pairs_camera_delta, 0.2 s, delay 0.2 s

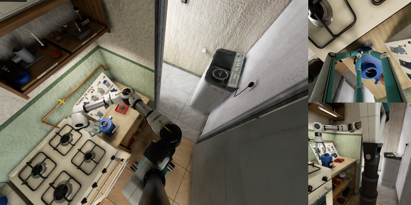R -489 249 1020, 0 46 89, 7 -89 45, 11, tips 0 -13 199, 9 5 199, -12 4 199. Base. Camera 1985, 0 -46 -89

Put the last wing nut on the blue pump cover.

position x=+0 y=+0 z=+1 rotation rx=-0.1 ry=+9.6 rz=+18.7 grip=-11 thumb thumb_x=+0 thumb_y=+13 thumb_z=-4 index index_x=-10 index_y=-9 index_z=-4 middle middle_x=+11 middle_y=-11 middle_z=-5 | base forward=+0 left=+0 turn_left=+0.0
